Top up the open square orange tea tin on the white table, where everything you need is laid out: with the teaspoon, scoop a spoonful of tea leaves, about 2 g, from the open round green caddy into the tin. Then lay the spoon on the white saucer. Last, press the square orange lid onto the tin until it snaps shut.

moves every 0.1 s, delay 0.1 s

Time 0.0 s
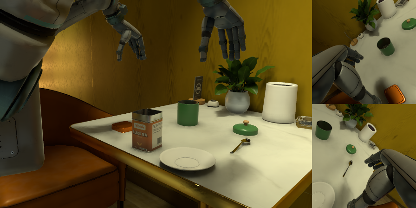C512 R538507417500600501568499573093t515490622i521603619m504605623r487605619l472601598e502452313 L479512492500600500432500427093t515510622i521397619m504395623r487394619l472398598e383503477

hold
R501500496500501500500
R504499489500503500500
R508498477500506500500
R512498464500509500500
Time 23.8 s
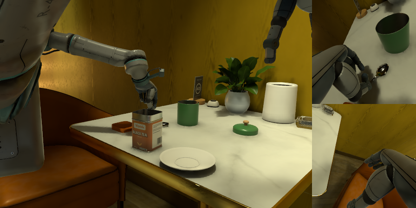C512 R559505358500600501595499531093t515490622i521603619m504605623r487605619l472602598e501475271 L496566502516599497485499401000t518464605i519440604m507466582r491468576l482468567e398498481

L485516501499487493500t500505500i499495500m500499503r500500501l500499502
L489513501499490495500m500499503r500500501
L494507500499494497500t500503500m500499502l500500502
hold
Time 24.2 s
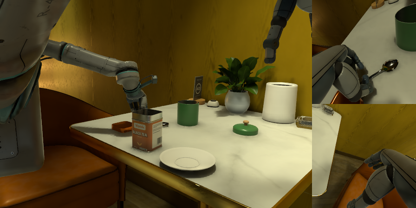C512 R559505358500600501595499531093t515490622i521603619m504605623r487605619l472602598e501475271 L491572502527596499503498400004t518469605i518435605m507464586r491468578l482468569e394502480

hold
Ll500500501
hold
L500504501
L500509500500499500500
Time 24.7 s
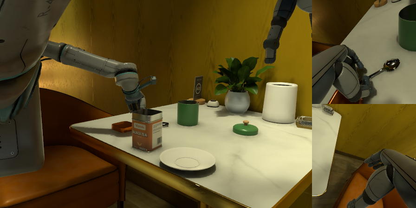C512 R559505358500600501595499531093t515490622i521603619m504605623r487605619l472602598e501475271 L491573502527596499504498400006t518470604i518435605m507464587r491468578l481468570e394502480

L500513500500498500500
L501515501
L501513501
L500509501
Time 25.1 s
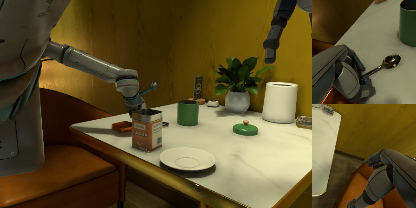C512 R559505358500600501595499531093t515490622i521603619m504605623r487605619l472602598e501475271 L491579503527596499505498400006t518470604i518435605m507464587r491468578l481468570e397501481

L501505500500500499500
hold
L500500500
Li500500501
hold
L499500499
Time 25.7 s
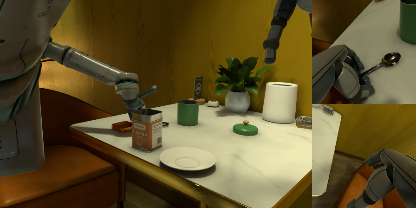C512 R559505358500600501595499531093t515490622i521603619m504605623r487605619l472602598e501475271 L491580503528596499505498400006t518470604i518435605m507464587r491468578l481468570e397501481

L499501498
L499503499
hold
hold
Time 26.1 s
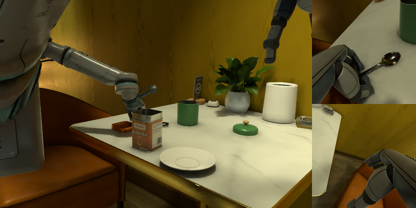C512 R559505357500600501595499531093t515490622i521603619m504605623r487605619l472602598e501475271 L491580502528596500505498400006t518470604i518435605m507464587r491468578l481468570e397502481

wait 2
Lt500495500i501504500
hold
L499502499i500505500
Li500505499
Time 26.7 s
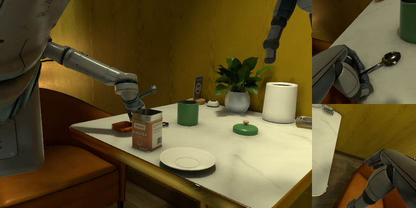C512 R559505357500600501595499531093t515490622i521603619m504605623r487605619l472602598e501475271 L491580502528596499505498400000t518466604i519439604m507464587r491468578l481468570e397502481

L500501500t499498500i500505499
Li501505499
Lt500497500i501505499
Lt500497500i501504499
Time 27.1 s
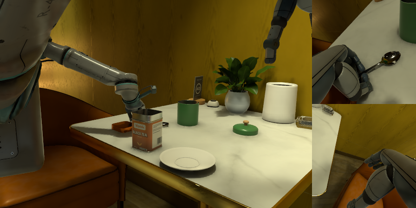C512 R559505357500600501595499531093t515490622i521603619m504605623r487605619l472602598e501475271 L491580502528596499505498400000t518464604i519444604m507464587r491468578l481468570e397502481

Lt500500499i500501499
L500502500t500498498i500502498m500501498r500501498l501500499
Lt500497497i500503497m500502496r500501496l502501496
Li501504498m500502496
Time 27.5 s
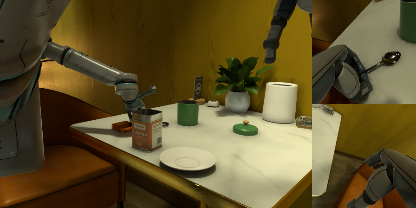C512 R559505358500600501595499531093t515490622i521603619m504605623r487605619l472602598e501475271 L491580502528596499505498400000t518463603i519445603m507465585r491469577l482468568e397502481

Lt500497499m500502496r500501496l502501496
Lm500502496r500501496l501501496
L500501501m500502496r500501496
L500500500m500501496r500501496l501500497
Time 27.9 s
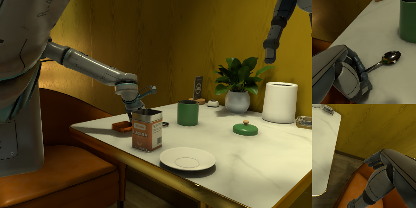C512 R559505357500600501595499531093t515490622i521603619m504605623r487605619l472602598e501475271 L491580502528596499505498400000t518462603i520445603m507467580r491470573l483470563e397502481

L500498501m500501496r500501496l501500497
L501496501
L501493501500499500500t500499499i500503498m500500497r500501496
L501491500i500501500m500499498r500500497l500499501
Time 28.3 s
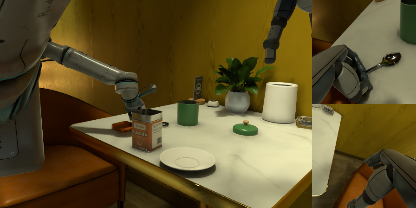C512 R559505358500600501595499531093t515490622i521603619m504605623r487605619l472602598e501475271 L491579502528596499506498400000t518462604i520447602m507468576r491471569l484470560e397501481

L501490500m500499500r500499498l500499502
L501490500m500499502r500499500l500499503
L501488500500500498500l500500503
L500486500502500494500
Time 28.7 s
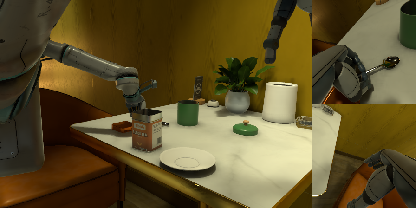C512 R559505358500600501595499531093t515490622i521603619m504605623r487605619l472602598e501475271 L491574502529596499506498400000t518462604i520446603m507467577r492470570l483469561e395501480

L499485501504500490500
L498484501504500487500
L499483500505501485500
L500482499505501484500
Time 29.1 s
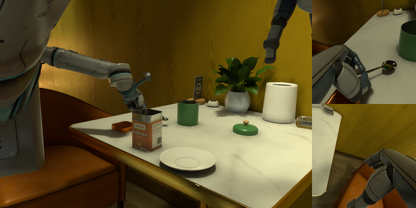C512 R559505358500600501595499531093t515490622i521603619m504605623r487605619l472602598e501475271 L491566503546589506506503400000t518462604i520446603m507467577r492470570l483469562e385508478

L499483499505500485500
L498484500505500486500
L499487500504501488500
L499491500503501492500
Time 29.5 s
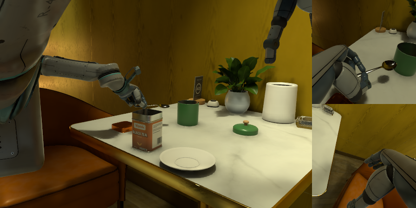C512 R559505358500600501595499531093t515490622i521603619m504605623r487605619l472602598e501475271 L491559503563577511506509401000t518462604i520446603m507467577r492470570l483469562e376517474

L500496499501500496500
hold
hold
hold
hold
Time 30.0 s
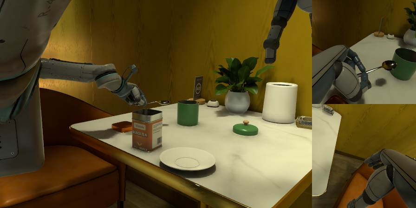C512 R559505358500600501595499531093t515490622i521603619m504605623r487605619l472602598e501475271 L491558502566574512506510401000t518462604i520446603m507467577r492470570l483469562e375518473

L502497502500501502500
L505492505500503505500
L510484507500505509500
L514478509500507513500
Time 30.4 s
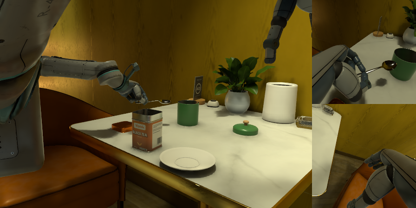C512 R559505358500600501595499531093t515490622i521603619m504605623r487605619l472602598e501475271 L494554504561579509502510401000t518462604i520446603m507467577r492470570l483469562e377515475

L517477510500508515500
L518478511500508515500
L518479511500508515500
L518481511501508516500
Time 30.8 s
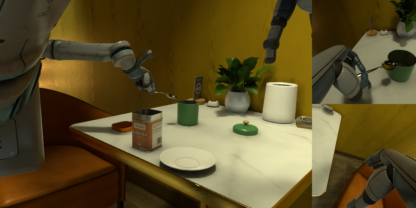C512 R559505358500600501595499531093t515490622i521603619m504605623r487605619l472602598e501475271 L501545509541591502487508401000t518462604i520446603m507467577r492470570l483469562e389502479

L518483511502508516500t500498499i500503498m500500501l501500502
L518484512502508515500
L518485512503508515500
L518486511503509515500
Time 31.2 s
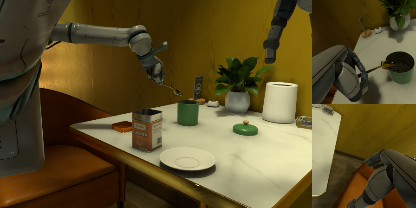C512 R559505358500600501595499531093t515490622i521603619m504605623r487605619l472602598e501475271 L508538514518598501473506404000t518462604i520446603m507467578r492470570l483469563e404489479

L517488510504508515500
L517490510504508515500
L517493509504508514500
L516496508505508512500
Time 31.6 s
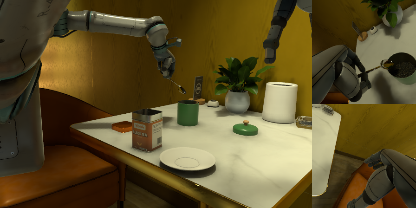C512 R559505358500600501595499531093t515490622i521603619m504605623r487605619l472602598e501475271 L514534519496600505460503408000t518462604i520446603m507467578r492470570l483469563e420481476

L512498506504506509500
L507498504502503506500
L503498502
hold
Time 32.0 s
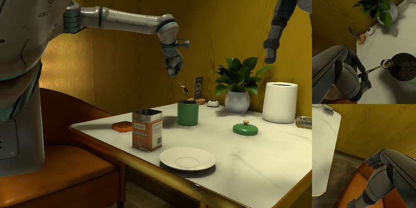C512 R559505358500600501595499531093t515490622i521603619m504605623r487605619l472602598e501475271 L518533521486599509454502411000t518462604i520446603m507467578r492470570l483469563e427479473

L500500500501500500500
hold
L500500500500500500500
L500500500496500500500
